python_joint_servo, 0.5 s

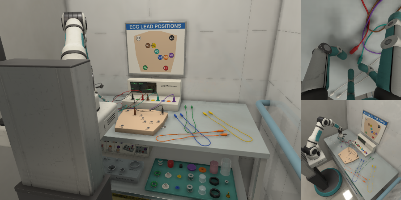R joints -27 49 88 0 43 -155, 593 272 49, 0 0 -100, -100 -3 0, 40, tips 0 -28 133, 113 -37 129, 16 23 133, -17 23 133, -113 -37 129. Torso joints 753. Base. Camera -583 -429 570, 91 22 -35, 23 -97 -3
arm.servo_j([-0.471, 0.857, 1.537, -0.003, 0.744, -2.701])
arm.gripper.move(0.040)
arm.move_thumb(0.000, -0.028, 0.133)
arm.move_index(0.113, -0.037, 0.129)
arm.move_middle(0.016, 0.023, 0.133)
arm.move_ring(-0.017, 0.023, 0.133)
arm.move_little(-0.113, -0.037, 0.129)
torso.move(0.753)
base.move(0.000, 0.000, 0.000)

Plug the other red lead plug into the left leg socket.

arm.servo_j([-0.446, 0.924, 1.528, -0.004, 0.689, -2.659])
arm.gripper.move(0.033)
arm.move_thumb(0.000, -0.025, 0.131)
arm.move_middle(0.015, 0.021, 0.132)
arm.move_ring(-0.016, 0.021, 0.132)
arm.move_little(-0.112, -0.036, 0.129)
